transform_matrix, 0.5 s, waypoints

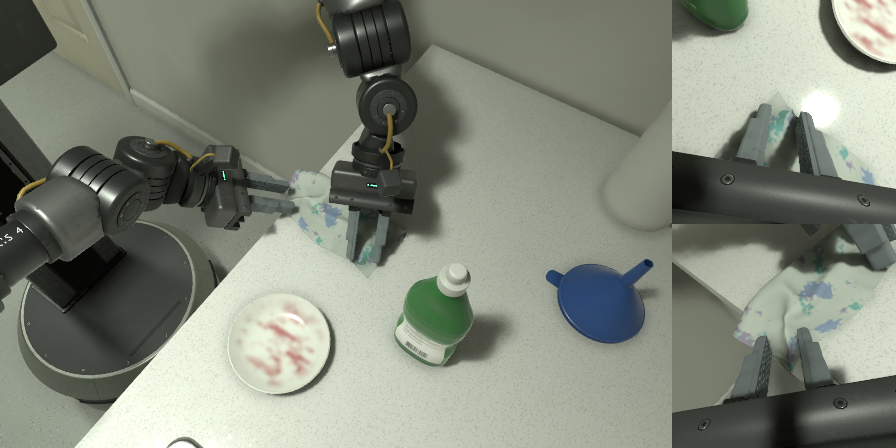R 522 207 21, 52 63 -57, 76 -65 -2, 26. L 674 201 21, 25 -53 -81, -91 -43 0, 26. Camera 824 -94 651, -29 42 -86, 82 57 1
right matrix: 0.384 0.762 0.522 0.522 0.426 -0.648 0.632 0.207 0.819 -0.021 -0.573 0.021; gripper: 0.026
left matrix: 0.344 -0.905 0.250 0.674 -0.733 -0.425 -0.531 0.201 0.587 0.000 -0.810 0.021; gripper: 0.026

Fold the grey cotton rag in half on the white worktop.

right matrix: 0.392 0.750 0.532 0.514 0.420 -0.661 0.622 0.195 0.818 -0.020 -0.574 0.050
left matrix: 0.344 -0.905 0.251 0.674 -0.733 -0.426 -0.531 0.204 0.587 -0.001 -0.810 0.050
